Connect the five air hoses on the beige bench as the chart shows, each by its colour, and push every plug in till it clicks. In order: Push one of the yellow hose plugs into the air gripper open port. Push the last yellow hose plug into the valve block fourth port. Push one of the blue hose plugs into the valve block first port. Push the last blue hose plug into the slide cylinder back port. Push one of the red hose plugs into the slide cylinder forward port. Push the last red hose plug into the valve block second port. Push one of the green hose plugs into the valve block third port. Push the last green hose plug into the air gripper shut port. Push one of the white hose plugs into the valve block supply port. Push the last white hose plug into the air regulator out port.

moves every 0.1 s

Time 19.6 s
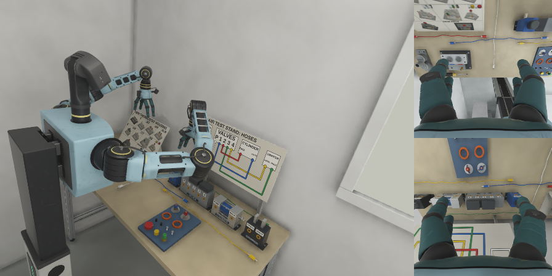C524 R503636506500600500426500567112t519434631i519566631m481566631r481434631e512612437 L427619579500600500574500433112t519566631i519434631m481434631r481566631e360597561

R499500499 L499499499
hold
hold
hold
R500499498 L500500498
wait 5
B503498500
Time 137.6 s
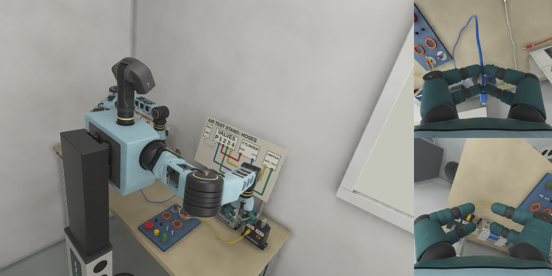C524 R557665427500600500402500521022t519481609i519519609m481519609r481481609e514593366 L458658534500600500453501588000t519507610i519491610m481493610r481508610e392599572

B501493500
B502492500
B502491500
B502490500
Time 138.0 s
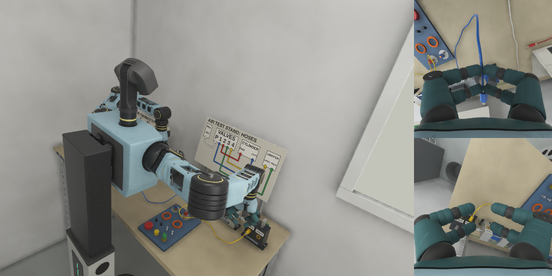C524 R560665425500600500402500521022t519481609i519519609m481519609r481481609e517593364 L461658532500600500453500588000t519507610i519491610m481493610r481508610e395599570

B502489500
B503489500
B503489500
B502490500
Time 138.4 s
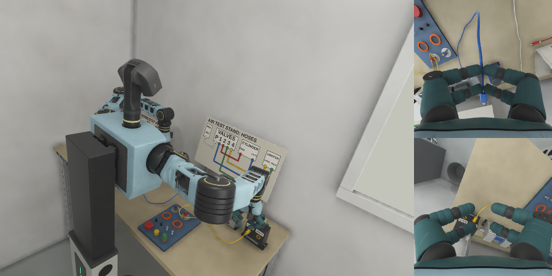C524 R564665422500600500402500521022t519481609i519519609m481519609r481481609e521593362 L465658529500600500453500588000t519507610i519491610m481493610r481508610e399599568

B502491500
B502491500
B502492500
B501493500
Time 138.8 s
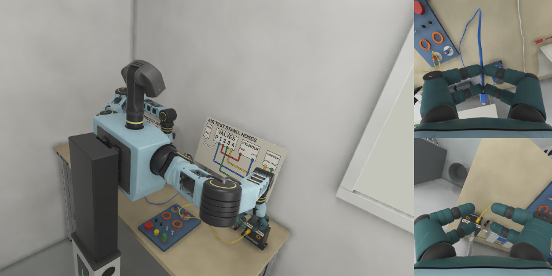C524 R568665421500600500402500521022t519481609i519519609m481519609r481481609e524593360 L469658528500600500453500588000t519507610i519491610m481493610r481508610e402599566

B501495500
B501496500
hold
hold
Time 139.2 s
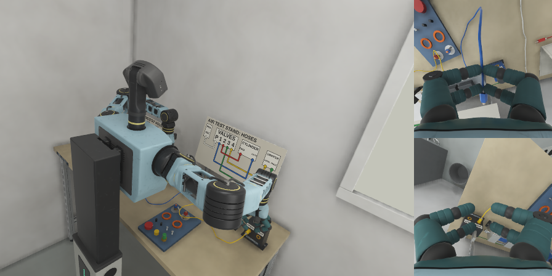C524 R569665420500600500402500521022t519481609i519519609m481519609r481481609e526593359 L470658527500600500453500588000t519507610i519491610m481493610r481508610e404599565

B500499500
B500497500
B501495500
B501494500
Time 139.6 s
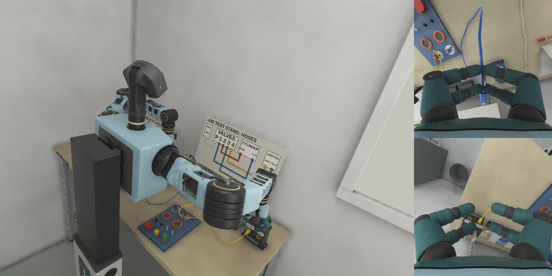C524 R570665419500600500402500521022t519481609i519519609m481519609r481481609e526593359 L471658526500600500453501588000t519507610i519491610m481493610r481508610e405599565

B502493500
B502492500
B502491500
B502490500
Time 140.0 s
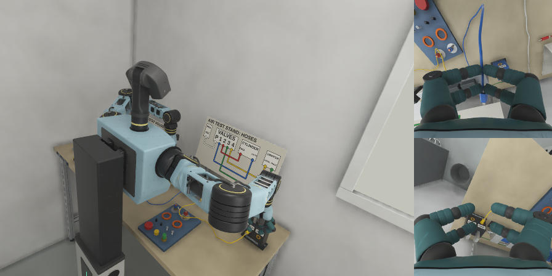C524 R573665418500600500402500521022t519481609i519519609m481519609r481481609e529593357 L474658525500600500453500588000t519507610i519491610m481493610r481508610e408599563

B502489500
B502489500
B502489500
B502490500
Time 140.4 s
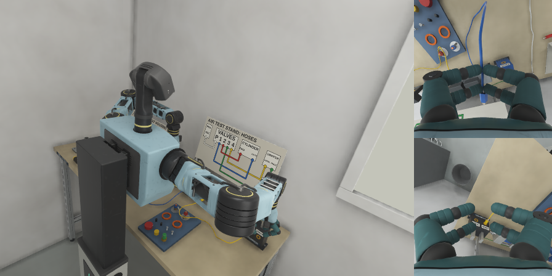C524 R577665415500600500402500521022t519481609i519519609m481519609r481481609e533593355 L478658522500600500453500588000t519507610i519491610m481493610r481508610e412599561

B502491500
B502491500
B502492500
B502494500
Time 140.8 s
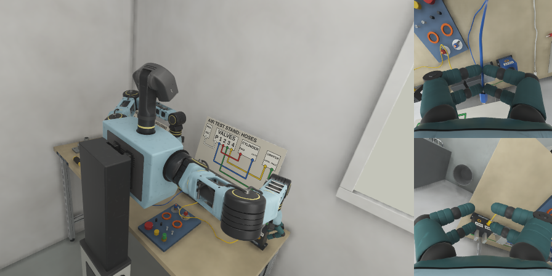C524 R580665413500600500402500521022t519481609i519519609m481519609r481481609e537593353 L481658520500600500453500588000t519507610i519491610m481493610r481508610e415599559

B501495500
hold
B500498500
hold
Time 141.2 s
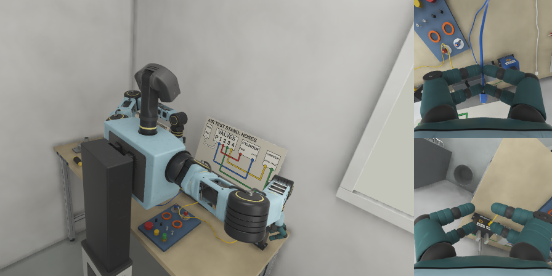C524 R581665413500600500402500521022t519481609i519519609m481519609r481481609e538593352 L482658519500600500453500588000t519507610i519491610m481493610r481508610e416599558

B501498500
B501497500
B501495500
B501494500
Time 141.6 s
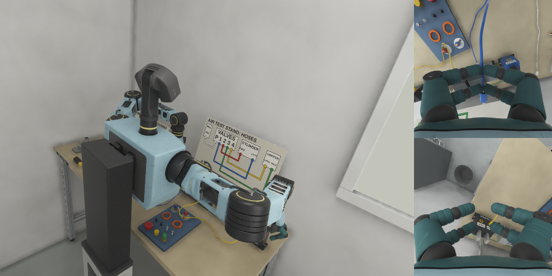C524 R582665412500600500402500521022t519481609i519519609m481519609r481481609e539593352 L483658519500600500453501588000t519507610i519491610m481493610r481508610e417599557

B502493500
B502491500
B502490500
B502490500
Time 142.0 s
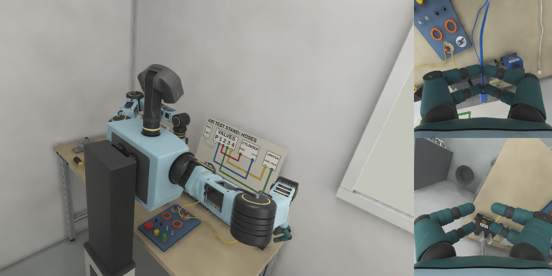C524 R585665410500600500402500521022t519481609i519519609m481519609r481481609e542593350 L486658517500600500453501588000t519507610i519491610m481493610r481508610e420599556

B502490500
B502489500
B502489500
B502490499
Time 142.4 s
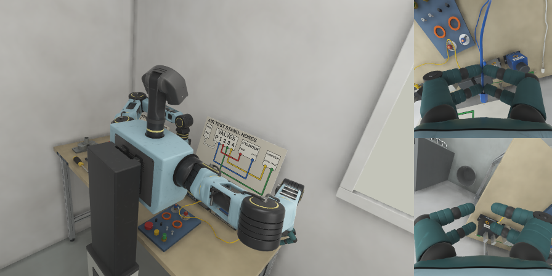C524 R589665408500600500402500521022t519481609i519519609m481519609r481481609e546593348 L490658515500600500453500588000t519507610i519491610m481493610r481508610e424599553

B502491499
B502492500
B502492501
B502493500
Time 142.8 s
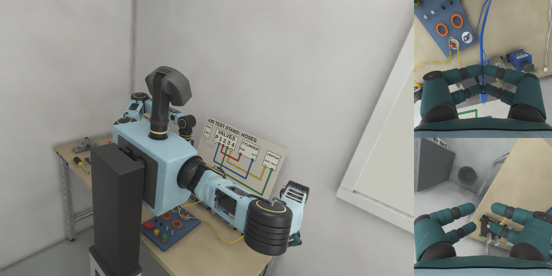C524 R592665406500600500402500521022t519481609i519519609m481519609r481481609e549593346 L494658513500600500453500588000t519507610i519491610m481493610r481508610e427599552

B501495500
B501497500
hold
B500499500
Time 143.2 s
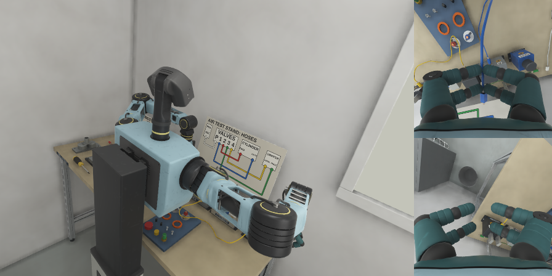C524 R594665405500600500402500521022t519481609i519519609m481519609r481481609e550593345 L495658512500600500453500588000t519507610i519491610m481493610r481508610e429599551

B500497500
B501494500
B502492500
B502491500
